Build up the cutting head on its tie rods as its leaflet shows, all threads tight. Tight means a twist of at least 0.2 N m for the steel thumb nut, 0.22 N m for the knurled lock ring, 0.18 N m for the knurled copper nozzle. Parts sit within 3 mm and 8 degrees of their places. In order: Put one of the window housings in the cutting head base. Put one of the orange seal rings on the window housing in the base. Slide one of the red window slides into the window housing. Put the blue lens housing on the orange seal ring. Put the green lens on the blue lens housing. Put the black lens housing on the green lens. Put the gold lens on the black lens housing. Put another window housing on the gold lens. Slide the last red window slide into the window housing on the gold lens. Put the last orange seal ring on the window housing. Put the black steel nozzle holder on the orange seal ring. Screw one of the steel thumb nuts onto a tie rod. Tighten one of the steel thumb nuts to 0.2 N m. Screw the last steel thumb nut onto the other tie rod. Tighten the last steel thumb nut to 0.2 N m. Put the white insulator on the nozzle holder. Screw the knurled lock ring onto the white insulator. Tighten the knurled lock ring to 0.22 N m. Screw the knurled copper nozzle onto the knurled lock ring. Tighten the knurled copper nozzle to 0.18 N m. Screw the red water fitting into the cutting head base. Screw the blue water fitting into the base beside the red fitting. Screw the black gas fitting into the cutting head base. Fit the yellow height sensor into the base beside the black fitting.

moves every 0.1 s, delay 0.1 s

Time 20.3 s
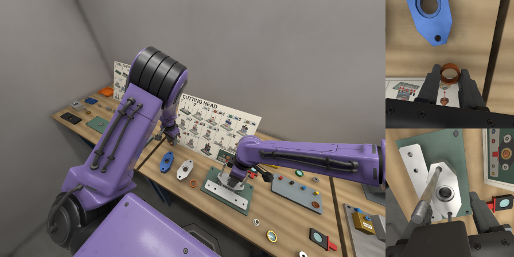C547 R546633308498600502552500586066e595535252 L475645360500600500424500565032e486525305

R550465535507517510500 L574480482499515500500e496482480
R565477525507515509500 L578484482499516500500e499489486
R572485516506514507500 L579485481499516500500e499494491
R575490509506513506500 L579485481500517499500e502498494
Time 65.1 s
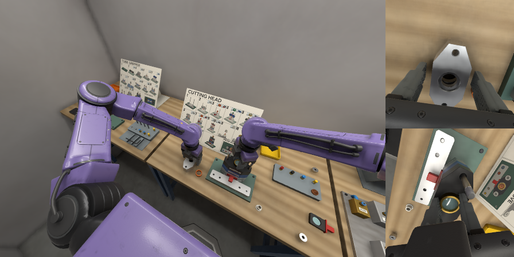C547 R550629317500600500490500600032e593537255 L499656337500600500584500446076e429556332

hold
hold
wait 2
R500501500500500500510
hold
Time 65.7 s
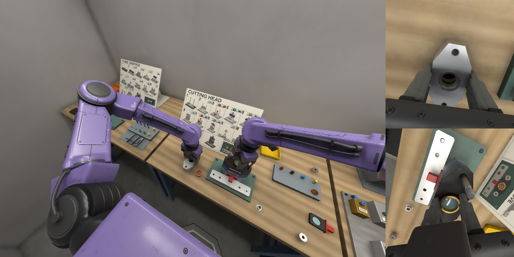C547 R550629317500600500490500600032e593537255 L499656337500600500584500446056e429556332

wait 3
R500500500
hold
hold
R500494500 L500493500500499500500
R501485500 L500484500500497500500
R503469498500503500500 L501467500500490500500
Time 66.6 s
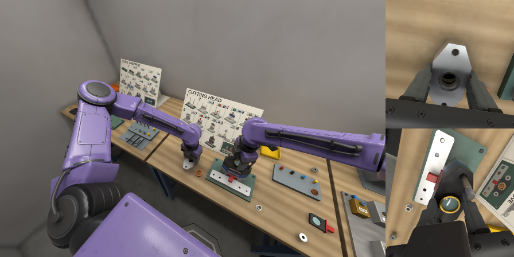C547 R550628317500600500490500600042e593537254 L499655337500600500584500446056e428555331

R508456494500507500500e505480480 L503452499500482500500e489479489
R521449485500513500500e512476468 L507435497500473500500e491471486
R536452475500516500500e521477457 L511426494500466500500
R552468466500517500500 L518422492500460500500
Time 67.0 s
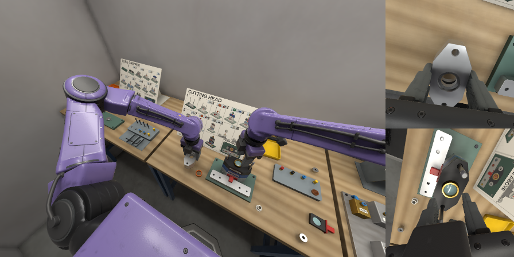C547 R554614315500600500499500600042e597529245 L500639336500600500594500466056e425546327

R561486460500515500500 L526425489500456500500
R566504458499513500500 L537431486500453500500
R566515457499512500500e536511448 L547438482500450501500
R565523458499511500500e535518450 L558451478500449500500
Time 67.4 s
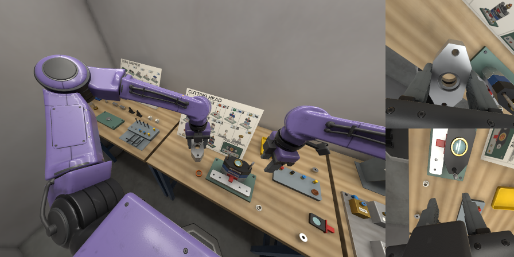C547 R574609302500600501516499599042e608528227 L509615333501600501599499516056e433530320

R564528458499510500500e533523450 L566462475500451500500
R563530459499509500500e529525451 L571472473500455499500
R563532459499508500500e526529451 L572479472500460499500
R562533459499508499500e522532452 L565492474500465499500
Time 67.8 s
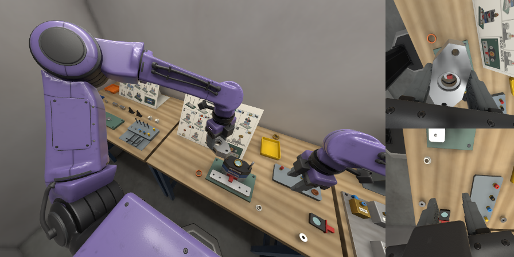C547 R595618289499600501528500596042e618536210 L530602325499600501575500566056e455518311

R561534459499508499500 L555505478500470499500
R559536460499509499500 L536515486500480499500
R558539462500509499500 L519516494
R556543463500510499500e509543462 L505512499
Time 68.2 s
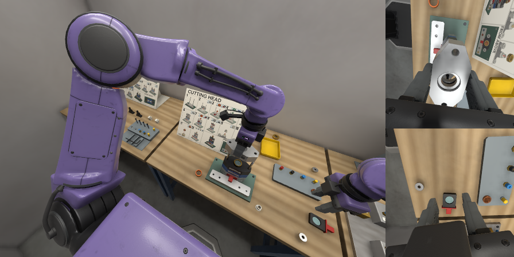C547 R615629276499600500537500593042e623548195 L548604318499600501550500587056e471518306

R552547465499511499500
R544549470499512499500
R534549477499513499500
R521542485500510499500
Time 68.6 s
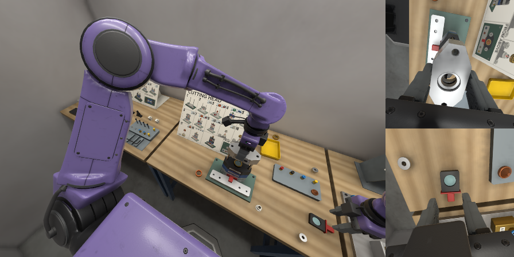C547 R632645265499600500549500587042e626560186 L548607318500600501549499587056e472519306

R510531492500507499500
R503517497
hold
hold
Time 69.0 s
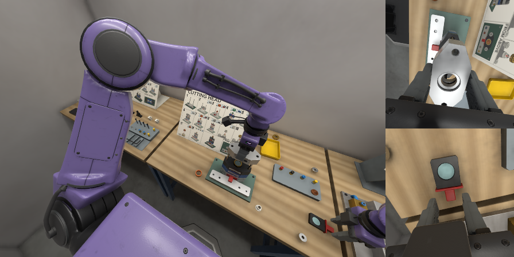C547 R636655262500600500555500583042e626561188 L548607318500600501549499587056e472519306

hold
hold
hold
R499500500
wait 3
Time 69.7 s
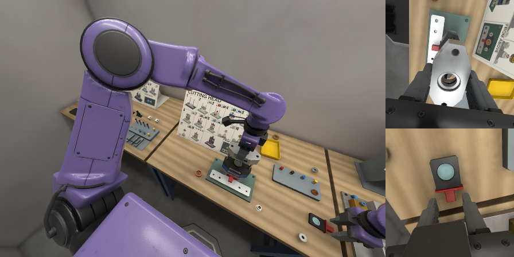C547 R636655262500600500555500583042e626561188 L548607318500600501549499587056e472519306

R500505500500501500500 L500502499
R501511501 L500506499
R501517501 L500509499
R501517501 L500510500
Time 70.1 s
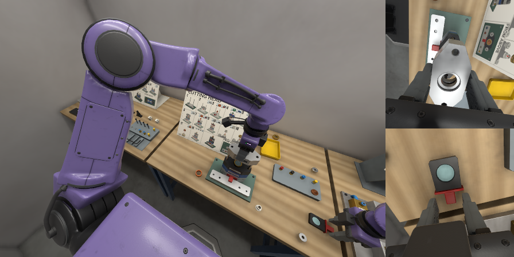C547 R636658262500600500556500583042e627561190 L549609318500600501549499587056e473519306

R501512500 L500515500
R500506499500501500460 L500523500e506510508
R500502500500500500460 L500530500
R500500500500500500467 L500533500
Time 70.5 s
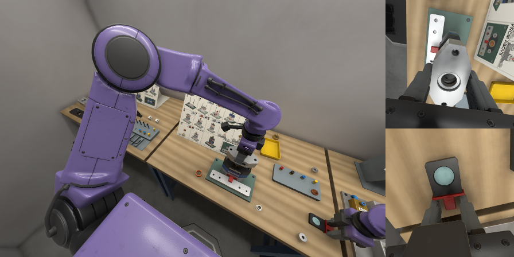C547 R637661262500600500557500582017e627561192 L549616318500600501549499587055e475522309

L500527501499500500500
L500519500
L500509500
hold
